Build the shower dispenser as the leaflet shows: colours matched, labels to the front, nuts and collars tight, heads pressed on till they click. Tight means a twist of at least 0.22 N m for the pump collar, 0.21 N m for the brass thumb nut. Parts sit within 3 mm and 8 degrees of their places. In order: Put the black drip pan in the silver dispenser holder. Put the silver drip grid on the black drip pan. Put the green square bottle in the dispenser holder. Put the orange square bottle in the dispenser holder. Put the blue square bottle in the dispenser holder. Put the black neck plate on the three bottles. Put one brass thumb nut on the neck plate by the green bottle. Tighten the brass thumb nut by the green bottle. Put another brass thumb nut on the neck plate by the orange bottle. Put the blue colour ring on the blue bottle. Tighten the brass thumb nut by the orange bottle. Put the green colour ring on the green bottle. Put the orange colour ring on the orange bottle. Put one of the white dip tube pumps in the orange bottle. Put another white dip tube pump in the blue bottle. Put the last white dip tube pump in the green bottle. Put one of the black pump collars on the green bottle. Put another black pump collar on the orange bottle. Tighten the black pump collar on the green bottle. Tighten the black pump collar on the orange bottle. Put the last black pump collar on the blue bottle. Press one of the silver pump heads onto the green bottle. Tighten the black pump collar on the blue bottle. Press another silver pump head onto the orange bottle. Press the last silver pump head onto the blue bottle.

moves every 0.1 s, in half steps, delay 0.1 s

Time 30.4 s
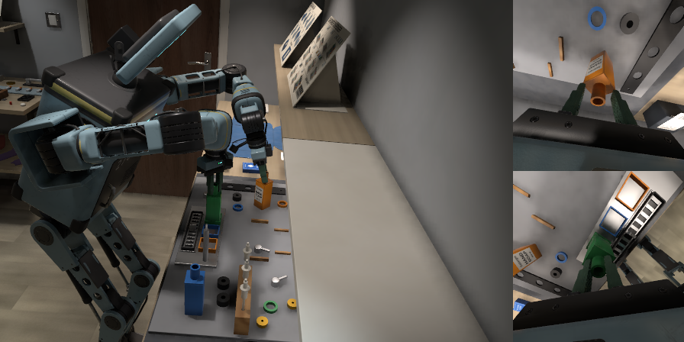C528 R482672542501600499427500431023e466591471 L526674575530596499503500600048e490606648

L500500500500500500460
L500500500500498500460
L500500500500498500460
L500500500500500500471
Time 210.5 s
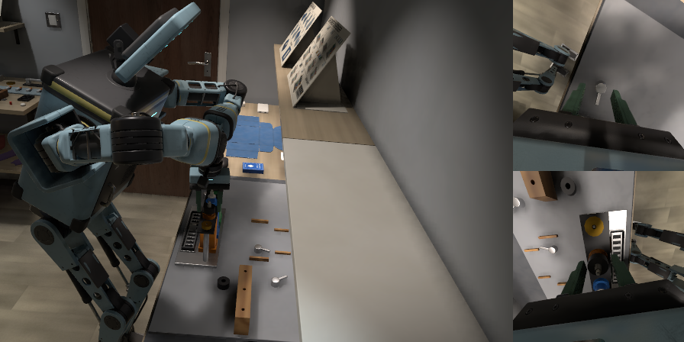C528 R481666506501600501405501469046e449586439 L472694583498599514598500519047e490623649

R501500502499388498500
R498500501499388498500
R500500500499390498500e501512494
R500502500500390500500
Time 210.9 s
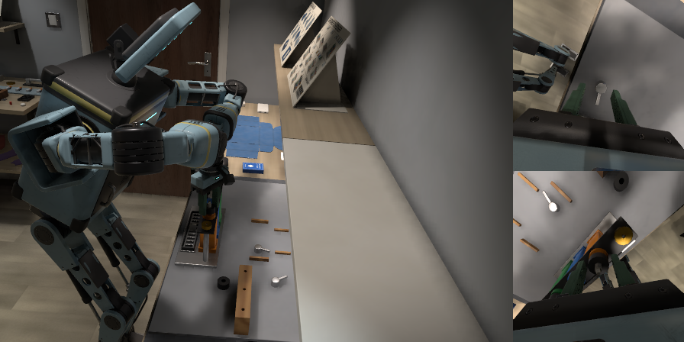C528 R481666506501600501460501408046e450589438 L472694583498599514598500519047e490623649

R500500500500390500500
R500500500499390498500
R500500500499388498500e503508501
R500500500499388498500
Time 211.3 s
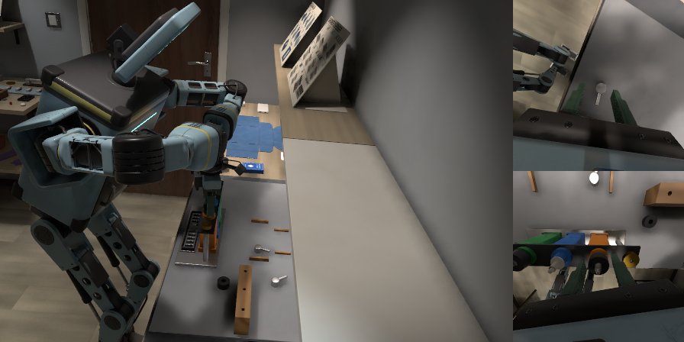C528 R481666506501600500542500409046e450593437 L472694583498599514598500519047e490623649

R500500500500390500500
R499502498500390500500
R500500500499390498500e502508499
R500500500499390498500
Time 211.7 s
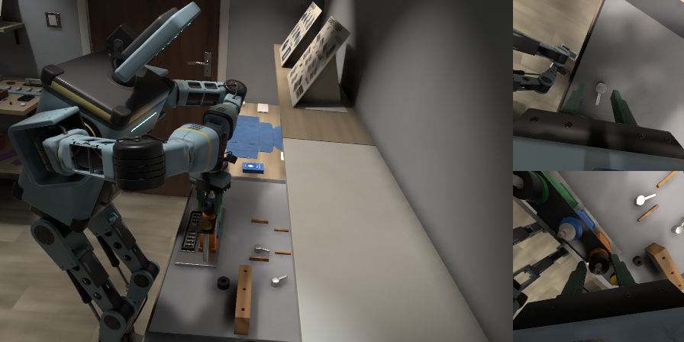C528 R481666506501600501596500472046e450596436 L472694583498599514598500519047e490623649

R500498500500390500500
R500500500500390500500e501510497
R500502500500388500500
R500500500499388498500
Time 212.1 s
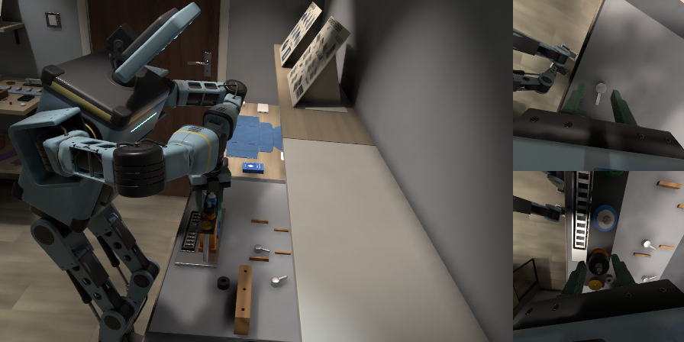C528 R481666506501600500585499553046e451598435 L472694583498599514598500519047e490623649

R500500500499390498500e501510497
R500500500500390500500
R500500500500388500500e500504500
R500500500499390498500
